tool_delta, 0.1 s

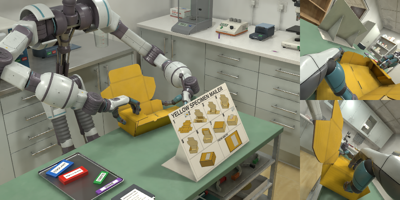R -127 944 1838, 39 88 27, 71 -48 51, 57, tips 21 19 153, 30 95 155, 6 98 154. L 78 1001 1992, -82 38 -42, -45 1 89, 119, tips 22 44 130, 30 -160 130, 5 -160 131. Base. Camera 1905, -1 42 91, 100 2 0

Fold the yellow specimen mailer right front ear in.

R500498504501500500497t499500500i500500500m500496500 L503503509509500495500t500500500i500500500m500500500 B500500500
